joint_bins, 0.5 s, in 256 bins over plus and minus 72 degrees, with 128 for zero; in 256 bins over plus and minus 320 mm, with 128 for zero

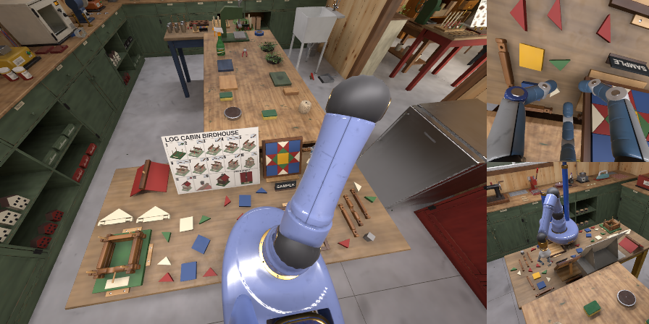R joints 26 31 -15 107 11 43 -121, 409 -276 122, -1 0 -100, 29 96 0, 40, tips 0 -28 146, 24 14 146, -24 14 147. Torso joints 595. Base. Head -8 55. Camera 11 141 768, 57 -8 -82, -14 -99 0

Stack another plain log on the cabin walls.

153 159 137 81 125 143 87 72 128 128 128 128 128 128 128 128 128 128 128 128 128 128 128
